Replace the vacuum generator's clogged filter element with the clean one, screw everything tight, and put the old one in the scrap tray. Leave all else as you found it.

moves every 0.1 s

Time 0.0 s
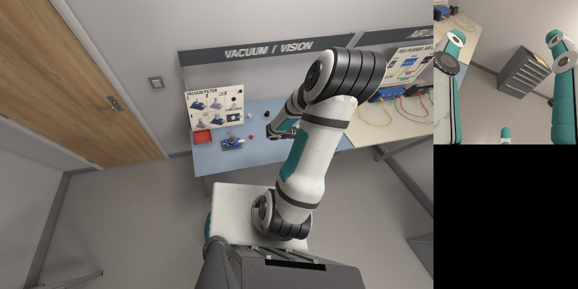C560 R629647351599511500496533406158t500410647i585472647m553573647r447573647l415472647e559545314

R501499499
R501501499
R500506499e500507500
R500512499e500513499
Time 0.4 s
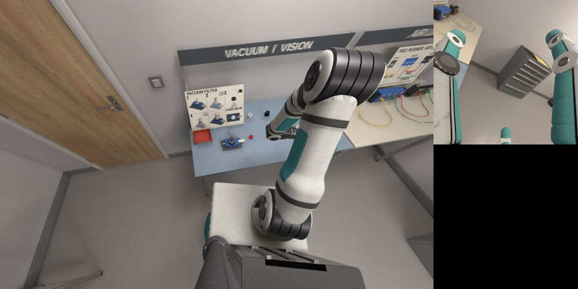C560 R631649353599511501497533405158t500410647i585472647m553573647r447573647l415472647e562546316

R500518499e500519499
R501523499e501523502
R501527499e501526505
R501524499e501524503
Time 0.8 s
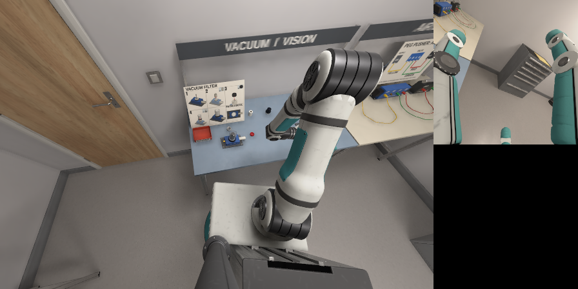C560 R628652350599511500496532405158t500410647i585472647m553573647r447573647l415472647e559548315

R500521498e500521500
R500520498e500520499
R500520499e500521500
R500520499e500521500
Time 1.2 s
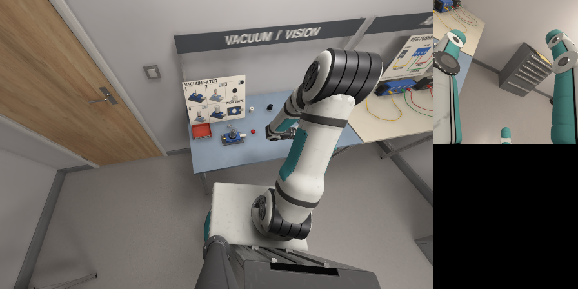C560 R631649349599511500496533406158t500410647i585472647m553573647r447573647l415472647e561546314

R501520499e500521500
R501520499e500520499
R501520499e500521499
R500521498e500522500
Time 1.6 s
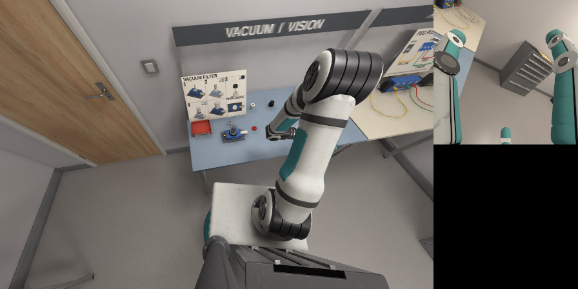C561 R628650348599511500496533406158t500410647i585472647m553573647r447573647l415472647e558547313

R500520498e500521500
R500520499e500520500
R501517499e500519498
R501512499e499515495
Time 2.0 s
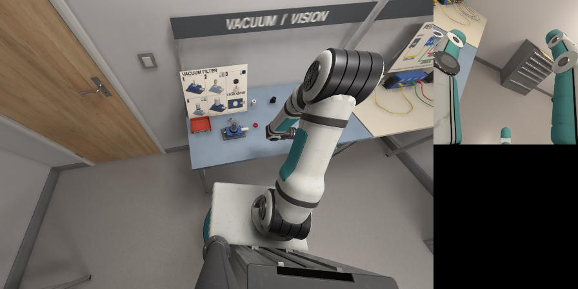C560 R632648347599511500497532405158t500410647i585472647m553573647r447573647l415472647e563545312

R500505499e499507496
hold
hold
hold
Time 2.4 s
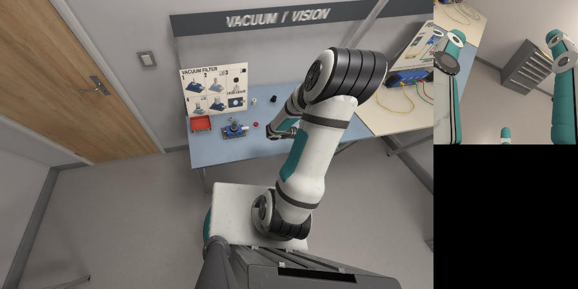C560 R631649350599511500496533406158t500410647i585472647m553573647r447573647l415472647e561547314

hold
R498500500502502501500t500501500i499500500m499499500r501499500l501500500
R495500500505503502500t500504500i496501500m497496500r503496500l504501500
R491501501508505504500t500508500i493503500m496494500r504494500l507502500
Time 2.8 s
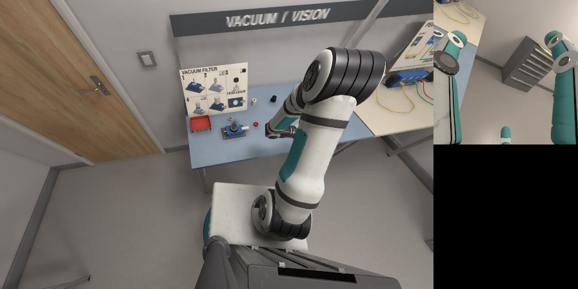C560 R630649351599513497493537407157t500413647i583473647m551570647r449570647l417473647e561547314

R487501502511507505500t500510500i491503500m495492500r505492500l509503500
R484501503513509505500t500510500i490503500m494492500r506492500l510504500
R483501503514510506500t500508500i490503500m494491500r506491500l510504500
R482501503515511507500t500506500i490503500m494492500r506492500l510503500
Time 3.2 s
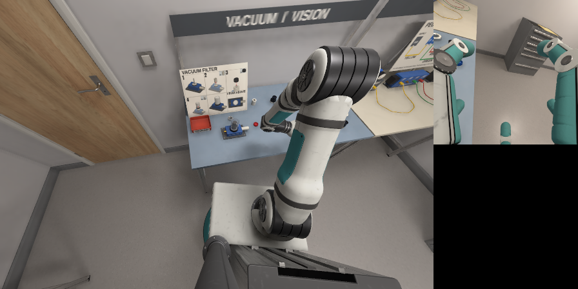C560 R623650352597523487477553418133t500425647i571477647m544560647r456560647l429477647e557546313

R481500504515511507500t500505500i490504500m494491500r506491500l510503500
R480501505514511506500t500506500i490504500m493491500r507491500l510503500
R480500505514511506500t500507500i490503500m493491500r507491500l510503500
R479500506515511507500t500508500i489503500m493491500r507491500l510503500
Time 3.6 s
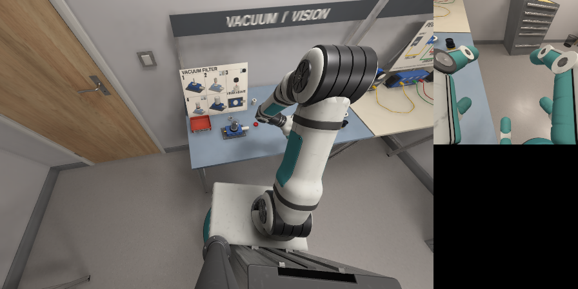C560 R613651354591535478459566437110t500433647i559481647m536549647r464549647l441481647e553544311

R479500505515511507500t500508500i489503500m494491500r506491500l511503500
R479500506514511506500t500508500i489504500m493491500r507491500l511504500
R478500506514511506500t500508500i495502500m497496500r503496500l505502500
R478500507514511507500t500508500i495502500m497496500r503496500l505502500
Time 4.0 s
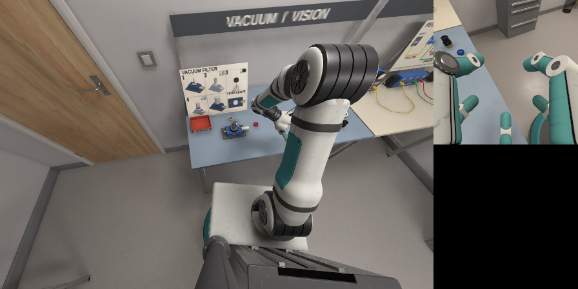C560 R603651357583549473444573460090t500443647i549484647m530541647r470541647l451484647e551542309

R478500507514511507500t500509500
R477500507514512507500t500505500
R476500508514512507500t500505500
R476500509513512507500t500503499i495501499m497496499r503496499l505502499
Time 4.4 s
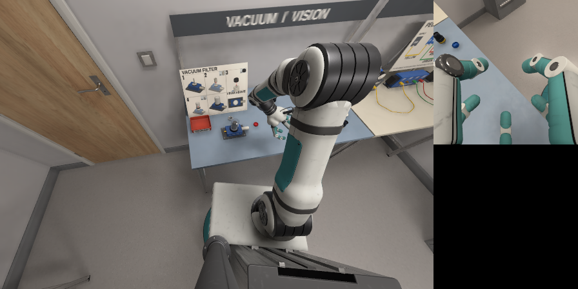C560 R592652361573562471432572486082t500450647i546485647m528539647r471539647l454485647e549541307

R476500509513512507500t500507499i490503498m494491498r506491498l510503498
R476500509513512507500t500502500i500500499m500500499r500500499l500500499
R475500509513512508500i503499500m502503500r498503500l497499500
R474501509512513508500t500498500
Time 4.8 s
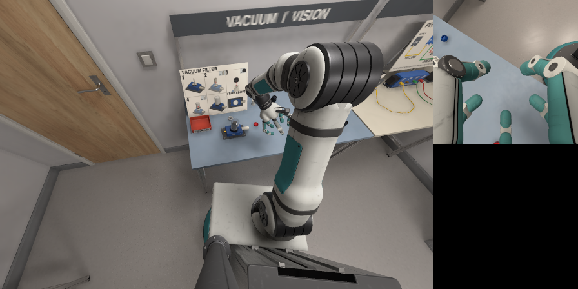C560 R581653365560575472425565513077t500453647i544486646m527537646r473537646l456486646e548540305

R474501510512513508500
R474501511512513508500
R474501511512513508500
R474502510512513508500
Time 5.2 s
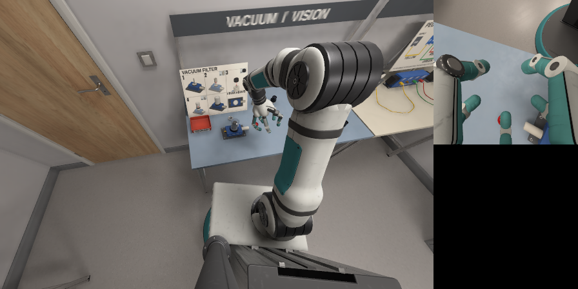C560 R568654370546585476424552538080t500452646i545485646m528539646r472539646l455485646e547539304

R473502511511513508500
R473502512511513509500
R472503512511513510500
R472503511510514510500
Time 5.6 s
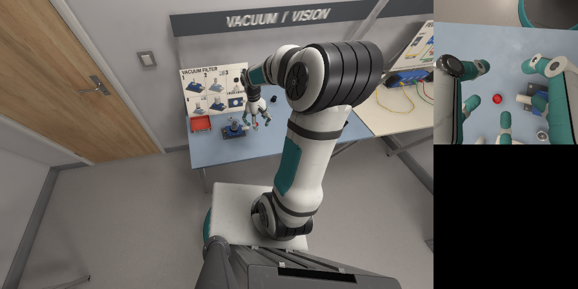C560 R555655376530594483428534561080t500452646i545485646m528539646r472539646l455485646e546539303

R472503511509514510500
R472503512509514510500
R472503512509513510500
R474502511508512509500
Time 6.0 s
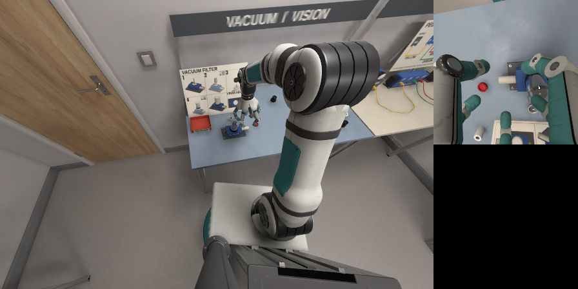C560 R542657382514599491439516578080t500452646i545485646m528539646r472539646l455485646e545539303

R477502510507512509500
R480502509506510508500
R483501507505508507500
R487500505504506506500
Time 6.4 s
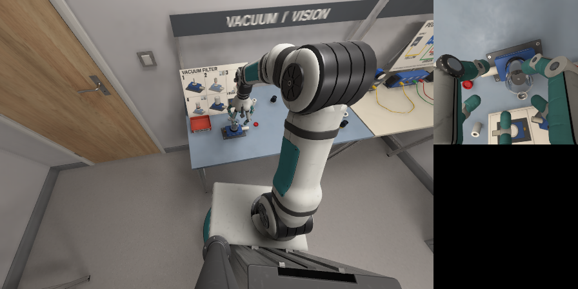C560 R533658386503600498450503586080t500452646i545485646m528539646r472539646l455485646e544539303

R491500503503505504500
hold
hold
R501499499
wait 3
R502499498
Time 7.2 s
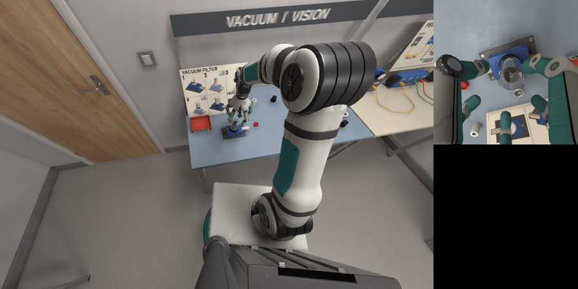C560 R531658387501600500453501588080t500452646i545485646m528539646r472539646l455485646e544539303

hold
hold
hold
R498504499t500503500i497501500m498498500r502498500l503501500
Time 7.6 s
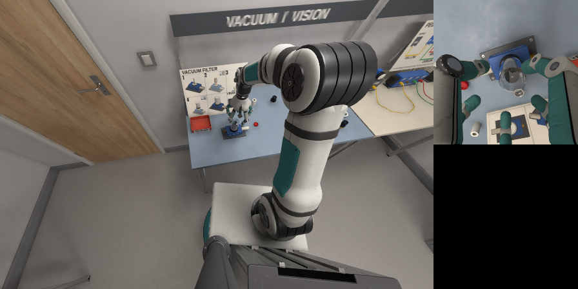C560 R532659387501600500453501588080t500452646i545485646m528539646r472539646l455485646e544539303

R496510499500499501500t500505500i496501500m497496500r503496500l504501500
R495516499500498501500
R495520499t500505500i496501500m498496500r502496500l504501500
R497522499501499500500t500502500i497501500m498497500r502497500l503501500
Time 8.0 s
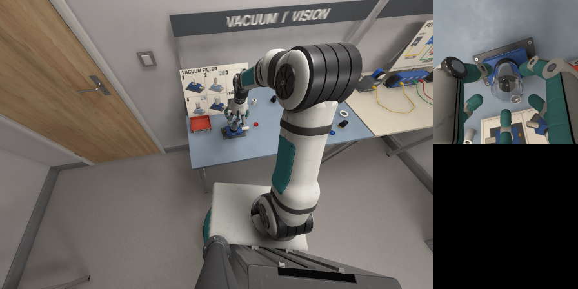C560 R529667387500600499451501587069t500458646i541487646m525535646r475535646l459487646e543541307

R499520499t500511497i485505496m491488496r509488496l515505496
R500515498t500501500i499501500m499499500r501499500l501501500
R501511499t500506498i493503498m496494498r504494498l507502498
R501506499t500495502i506498502m504505502r496505502l494498502
